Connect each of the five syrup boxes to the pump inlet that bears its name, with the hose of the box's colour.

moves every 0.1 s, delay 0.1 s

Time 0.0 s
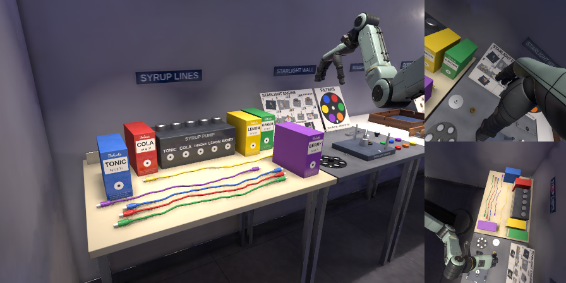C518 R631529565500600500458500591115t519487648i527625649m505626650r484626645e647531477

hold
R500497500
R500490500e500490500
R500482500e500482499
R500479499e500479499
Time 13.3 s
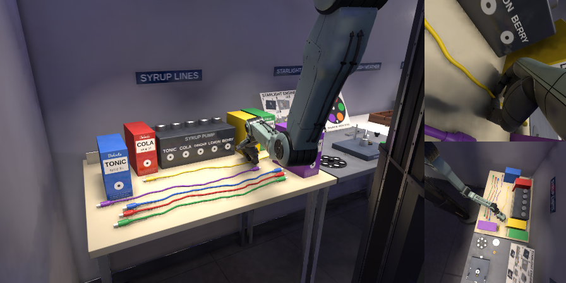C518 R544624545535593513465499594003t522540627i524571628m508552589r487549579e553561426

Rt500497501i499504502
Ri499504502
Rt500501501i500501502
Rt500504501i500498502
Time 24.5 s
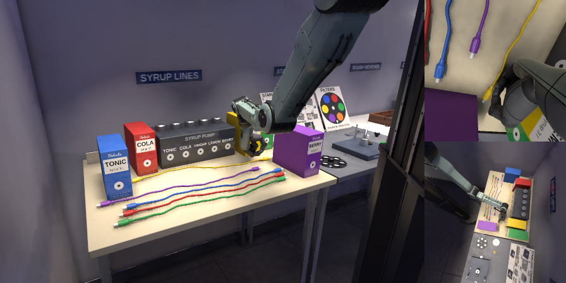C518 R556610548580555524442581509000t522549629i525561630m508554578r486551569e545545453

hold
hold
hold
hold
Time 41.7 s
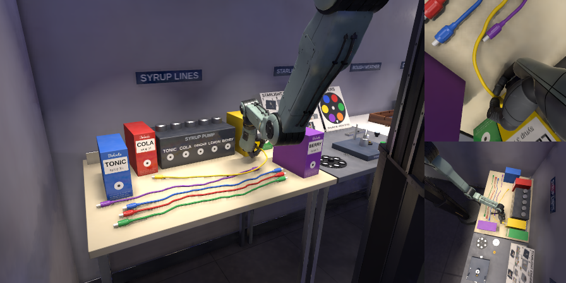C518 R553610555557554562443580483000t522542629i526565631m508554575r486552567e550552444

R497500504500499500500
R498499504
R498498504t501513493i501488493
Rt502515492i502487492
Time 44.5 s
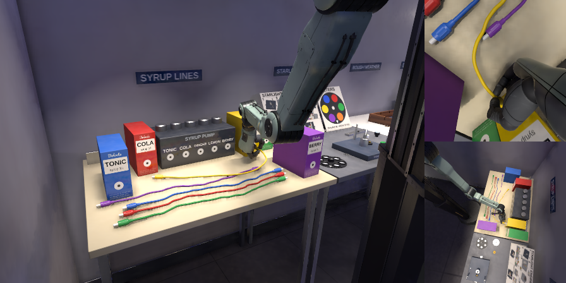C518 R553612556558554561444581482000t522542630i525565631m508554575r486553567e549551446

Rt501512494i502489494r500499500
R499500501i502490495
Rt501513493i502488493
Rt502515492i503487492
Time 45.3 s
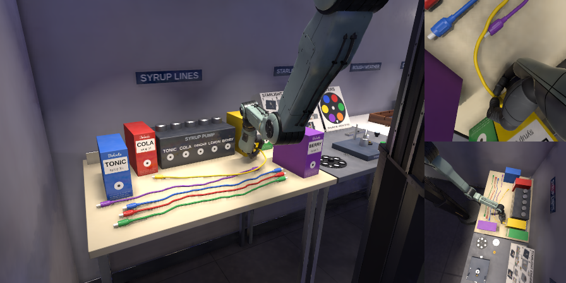C518 R552612557553553566444580481000t523542629i525564631m508554575r486552567e550551445

R499498500506488502500
R498499501504492501500
R498499501
hold
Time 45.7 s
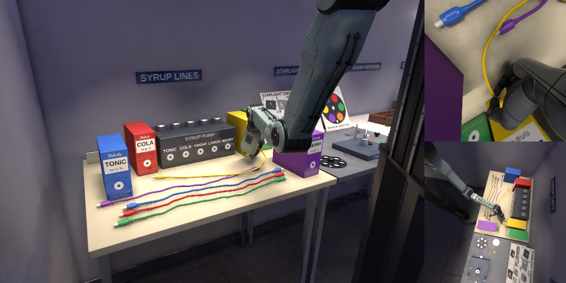C518 R552611557542549576444580479000t523542629i525565631m508554575r486552567e553555438

hold
hold
hold
hold
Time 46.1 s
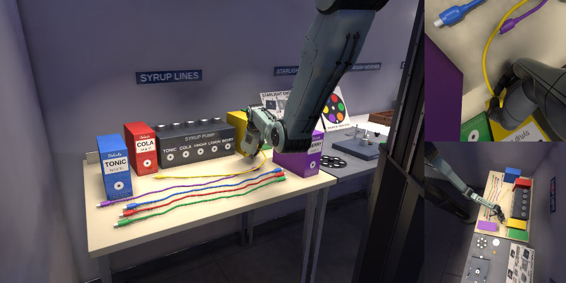C518 R552611557542549576444581479000t523543629i525565631m508554575r486552567e553556438

R497499501
R496499503
R496498505
R495497506
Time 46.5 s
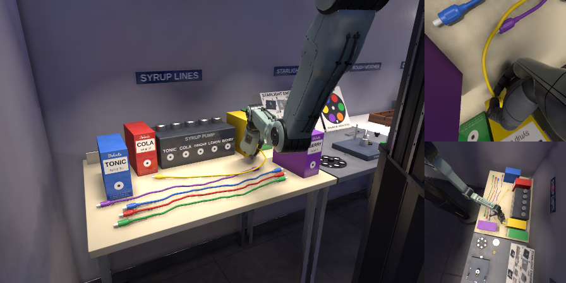C518 R551612558542549576445581479000t523542629i525565630m508554575r486552567e552555439

R495496507
R494496508
R494497508
R495497506500500500500
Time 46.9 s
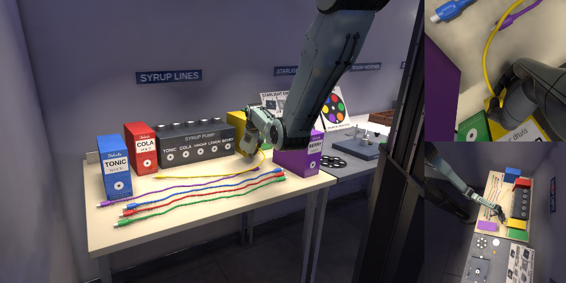C518 R551611559542549576445581479000t523542629i526565630m508554575r486552567e552554440

R496497506
R497498504
R498499501
R499500499
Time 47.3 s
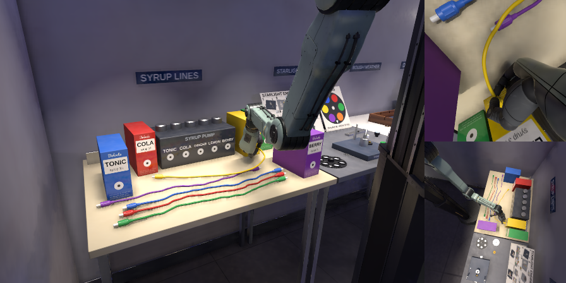C518 R551611559543549576445581479000t523542629i526565630m508554575r486552567e552554441

R499500498
R499501498
hold
R499500498
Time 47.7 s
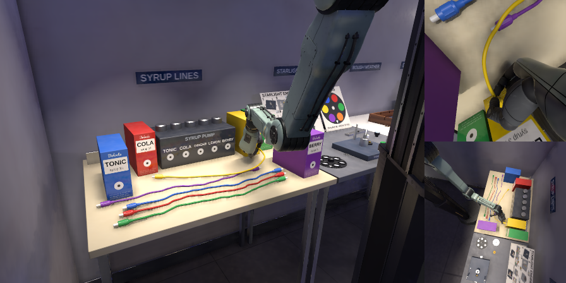C518 R551611559542549576445581479000t523542629i525565631m508554575r486552567e552554440

hold
Ri503482488
Rt501514492i502490493m500499503r500499503
Rt500500497i499506498m500499507r500499506
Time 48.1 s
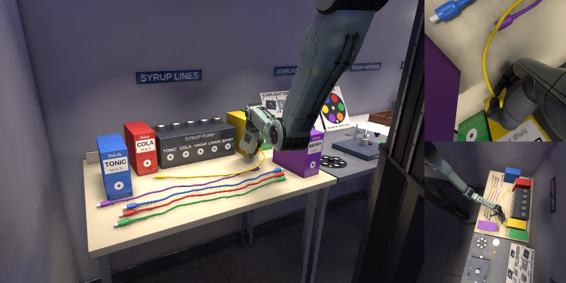C518 R551611559543549576445581479000t523543629i526565631m508554576r486552567e552555440

Rt499490499i498517500m500498510r500497511
Rt499487500i497518500m499501508
Rt499487502i497513501m499500507r500499506
Rt499495500i498504500
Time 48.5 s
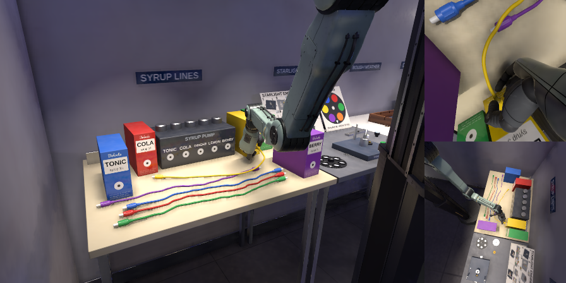C518 R550611559542549576445581479016t522532628i524582630m508553586r486548578e552555440

Rt500499500i499500500
hold
hold
R500499498
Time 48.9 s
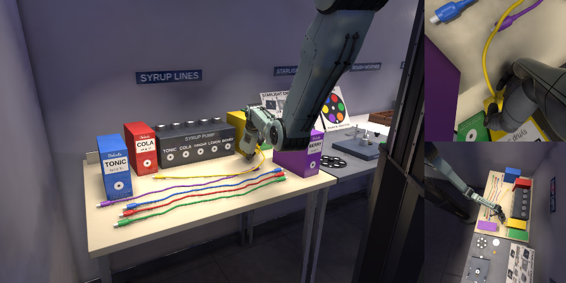C518 R550611559542549576445581479019t522530629i523583630m507553589r486549580e552555440

R495494494
R490488490500501501500
R489480487501506504500
R491474485502512508500
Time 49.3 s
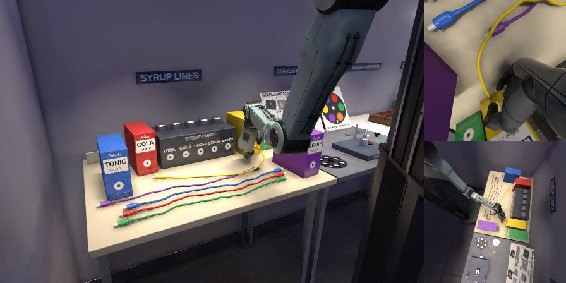C518 R548607555543549576443580480019t522530629i523583630m507553589r486549580e551556437

R497477484502517512500
R503482483502521515500
R507489481502522516500
R508493480503522516500
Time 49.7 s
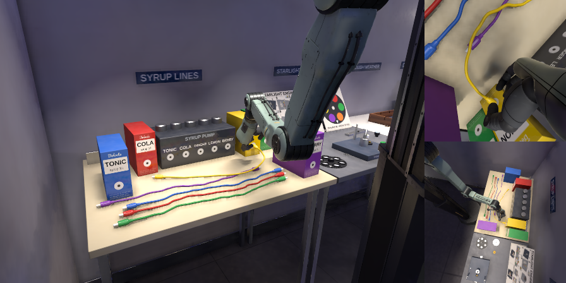C518 R547598547552557564426567501019t522530629i523583630m507553589r486549580e552559432

R508497479502522515500
R508498479502522515500
R507499481503522515500
R507500482503522515500
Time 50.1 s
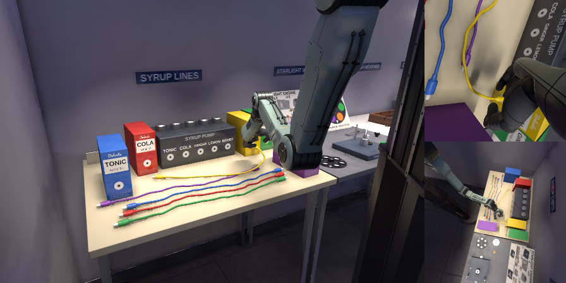C518 R551597537556568548417547530019t522530629i523583630m507553589r486549580e555562423

R507501481502522516500
R508502480502521516500
R509504480503521515500
R510507480503522515500
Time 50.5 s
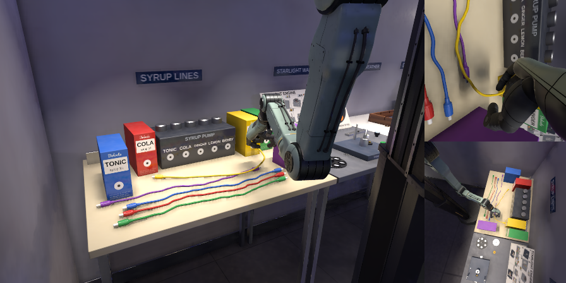C518 R554598528551580533423525559019t522530629i523583630m507553589r486549580e557565414

R510510479502522515500
R509512480502521515500
R508515482502519514500
R508517483502517512500
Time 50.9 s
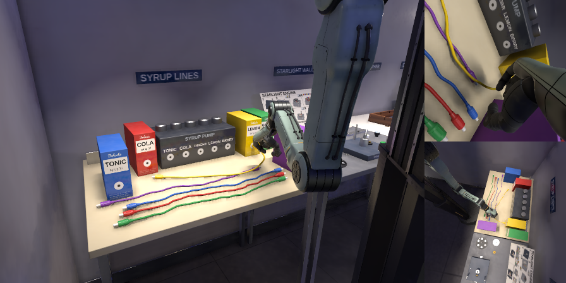C518 R558604518539590520443506582019t522530629i523583630m507553589r486549580e559567402

R506517486501511507500
R505515490501505502500
R503509494
R501503498500500500500
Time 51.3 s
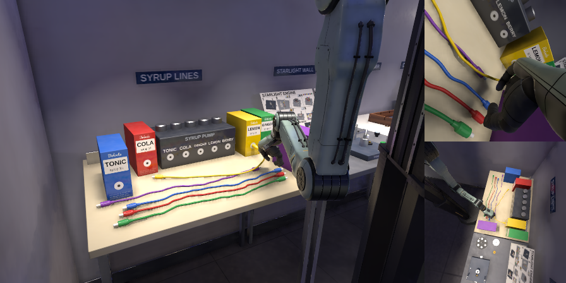C518 R560611512533593517456500590019t522530629i523583630m507553589r486549580e559567393

hold
hold
R499510502496500498500
R499520505493500496500
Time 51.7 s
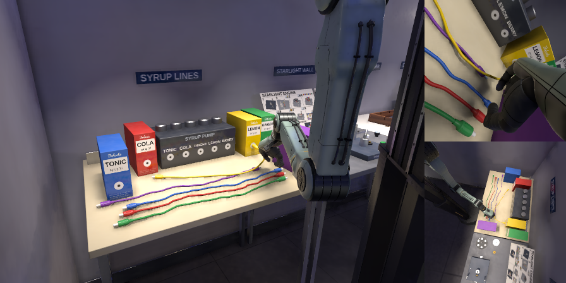C518 R560611512533593516456500590019t522530629i523583630m507553589r486549580e559567392

R498521510492500496500
R496517513491500496500
R495511514493499496500
R494507515495499498500
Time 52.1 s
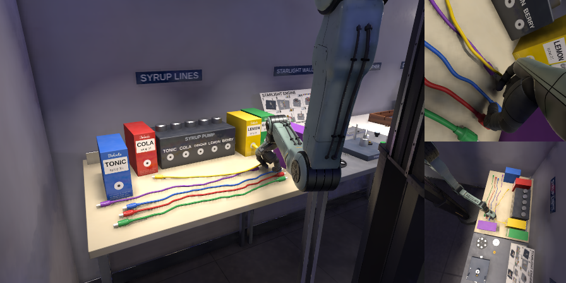C518 R559620517539592504456515589019t522530629i523583630m507553589r486549580e559567403

R494504514
R494502514500500500500
R493501513502500501500
R492501510504500502500
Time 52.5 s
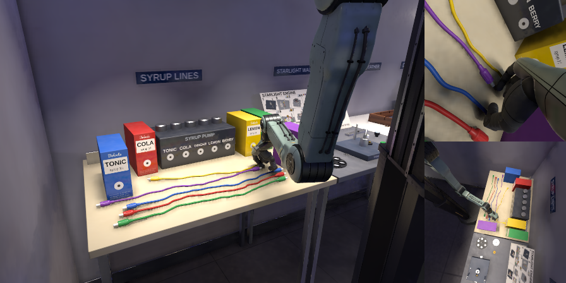C518 R557622523541591502456518588019t522530629i523582630m507553589r486549580e558565411

R490500507505500502500i500501501
R488501504504500502500
R487501500504501502500
R487501495504501502500
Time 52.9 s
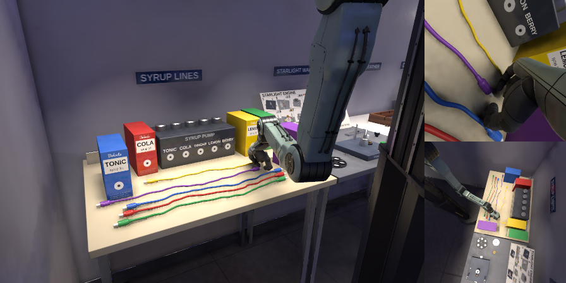C518 R552622526538592507455511589019t522530629i523582631m507553589r486549580e557565412

R486501492503500502500
R485502491503500501500i499501500
R485502492503500501500
R486502492502500501500
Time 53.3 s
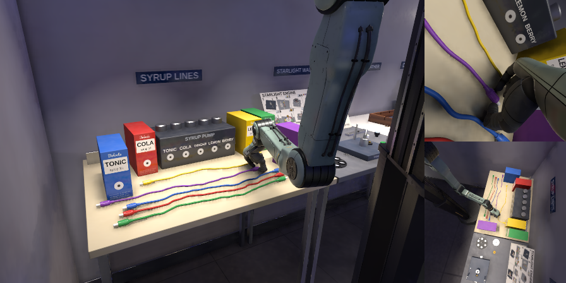C518 R545623522536593512456506589019t522530629i523583631m507553589r486549580e557566407

R487502493501500501500
R489502493501500501500i500501500
R494502495
hold
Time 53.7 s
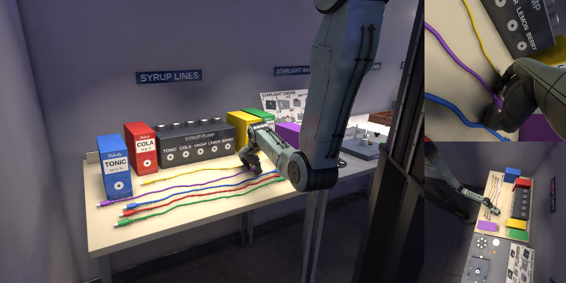C518 R540623520535593514456503590019t522530629i523583630m507553589r486549580e556566403

hold
R500501500
Rt500502500i500499501
R501504499501502501500t500505500i501496501
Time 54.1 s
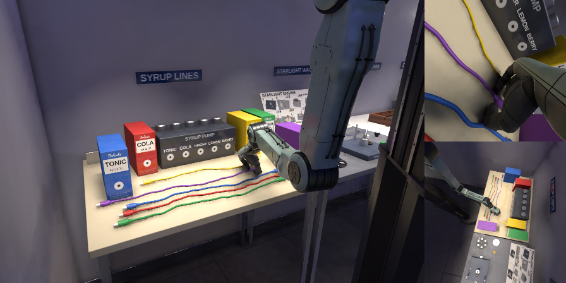C518 R540623520534593514456503590019t522530629i523583630m507553589r486549580e557567403

R501506498503504501500i501495500
R501506497502503501500i501495500
Ri500496501
Rt500501500i500496501
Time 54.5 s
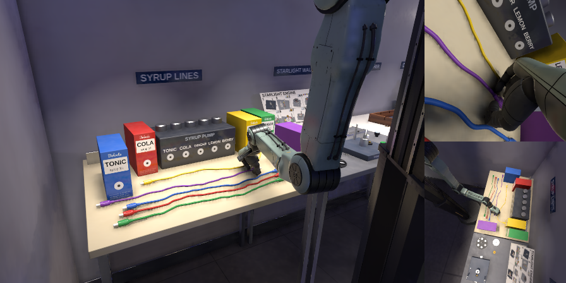C518 R540623519533593517459498591012t522535629i523579630m507553589r486549580e557567401

Rt500502500i500496501
Rt500503500i500496501
Rt500503500i500496501
Rt500503500i500496501
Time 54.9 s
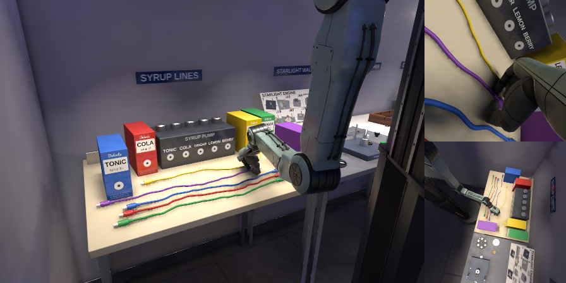C518 R540623520533593517459498591008t522537628i524575630m507553589r486549580e557567401

Ri500496501
Rt500502500i500496501
Rt500502500i500496501
Rt500503500i500496501
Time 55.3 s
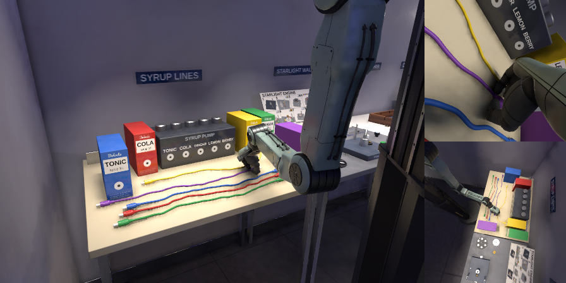C518 R540623520533593517459498591003t522540628i524571630m508553589r486549580e557567401

Rt500504500i500496501
Rt501499500i500501501
Rt501508496i501493497m500500498r500500498
R505502495t502515492i503486493m500500496r500500496
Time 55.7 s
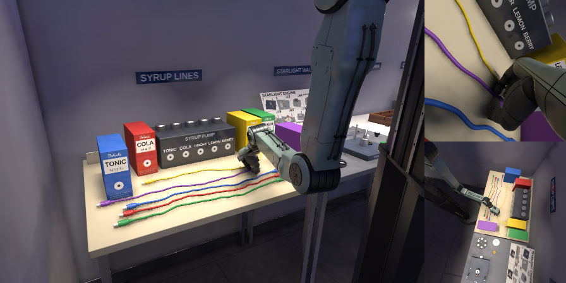C518 R540623520533593516459498591000t522541628i525569630m508553589r486549580e557567401

R509496489499499499500t503519489i504482490
R516491481499498499500t503518491m500500496r500500497
R524488472499496499500t502516492i501485492m501500496r500500497
R530491466499496499500t502514494i502488494r500500497
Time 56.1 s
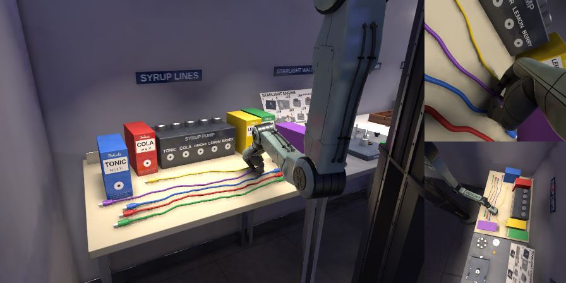C518 R547620511533593516456500590000t522544627i525566629m508553583r486549575e559567392

R532495465497498499500t502516492i502486492m500500496r500501497
R532498466496499499500t503518490i503483490m500500496r500501497
R532499467496499499500t503519490r500501497
R534499467495499498500i502482489m500500497r500501497
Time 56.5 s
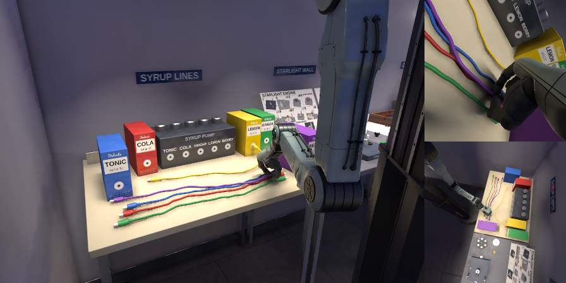C518 R559618497533593514454503589000t522544628i526566630m508553579r486550571e560567381

R535498467495499497500m500501497r500501497
R536497472493495496500t503519489r500501498
R536497480490488495500
R537497487488483493500
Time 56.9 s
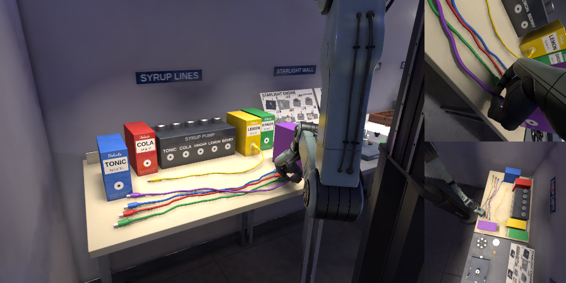C518 R575617484536593508448513584000t522544628i525566630m508554576r486551568e556565372

R540496494489480490500
R541496499490478488500
R534496503492477487500
R525497506494476487500
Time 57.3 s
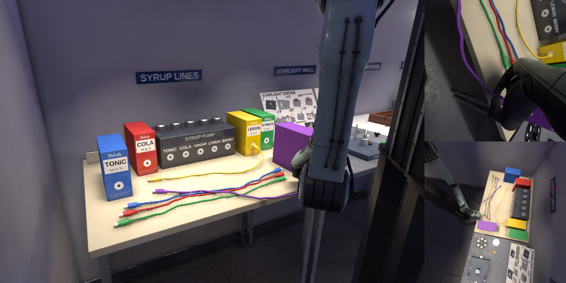C518 R592616481547588509428533561000t522544628i525566630m508554576r486551568e556567382

R520498509494476487500
R517499510495476486500t503517491i503484491r500501499
R516498510496477486500t503515492i503486492
R515498509497479488500t502513494i502488494
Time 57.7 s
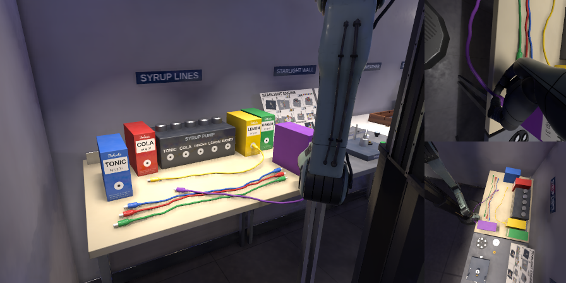C518 R601614486559578523420552529000t522544628i525566630m508554576r486552567e559567391

R512499508498484491500t501509496i501492496m500501499
R508499507499490493500
Ri502491496
hold
